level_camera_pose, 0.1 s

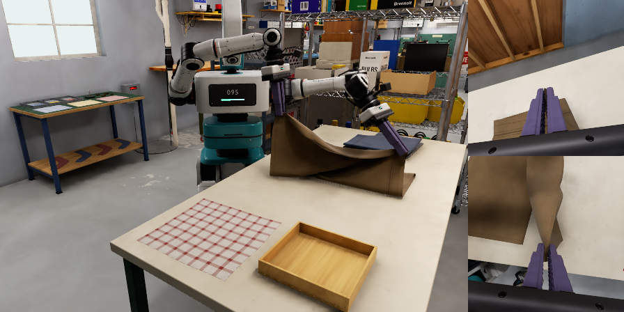R 165 265 1198, 12 99 -10, -58 -1 -81, 9. L 535 355 1009, 48 71 -51, -72 0 -69, 5. Base. Camera 499, -1 34 94, 100 2 0
R541566549512599490442499419009 L634589502548571449428500431005 B500500500

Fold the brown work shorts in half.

R540566549513599491441500420000 L632588501548571449427500432000 B500500508
